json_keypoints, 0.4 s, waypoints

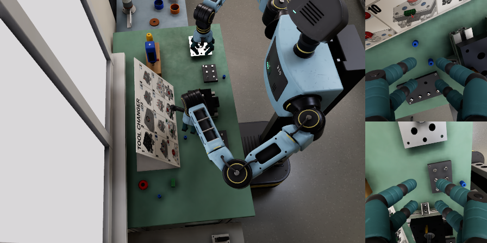R 348 -283 1000, 0 0 -100, -99 16 0, 26, tips 19 -21 131, 19 21 131, -19 21 131, -19 -21 131. L 429 80 962, 0 -1 -100, -39 -92 1, 25, tips 19 21 131, 19 -21 131, -19 -21 131, -19 21 131. Base. Camera 482 577 2106, -1 -41 -91, -100 8 -2
{"right": {"points": [348.0, -283.2, 1119.9, 370.9, -286.4, 1000.0, 325.7, -279.3, 999.9], "thumb": [18.6, -20.7, 131.3], "index": [18.6, 21.3, 130.7], "middle": [-18.6, 20.8, 131.2], "ring": [-18.6, -20.7, 131.3]}, "left": {"points": [428.8, 80.4, 1081.8, 419.6, 58.6, 961.9, 437.6, 100.4, 961.6], "thumb": [18.6, 20.8, 130.9], "index": [18.6, -20.9, 130.9], "middle": [-18.6, -20.9, 130.7], "ring": [-18.6, 21.4, 130.7]}, "base": [0.0, 0.0, 0.000]}

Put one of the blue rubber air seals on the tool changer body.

{"right": {"points": [348.0, -283.3, 1119.9, 371.0, -286.6, 999.9, 325.4, -279.4, 999.8], "thumb": [18.6, -20.7, 131.5], "index": [18.6, 22.2, 130.7], "middle": [-18.6, 20.9, 131.2], "ring": [-18.6, -20.5, 131.2]}, "left": {"points": [443.0, 107.0, 1035.0, 427.3, 90.1, 915.0, 459.5, 123.2, 915.0], "thumb": [18.6, 21.5, 131.1], "index": [18.6, -21.1, 131.5], "middle": [-18.6, -20.8, 130.8], "ring": [-18.6, 22.4, 131.1]}, "base": [0.0, -0.1, 0.000]}
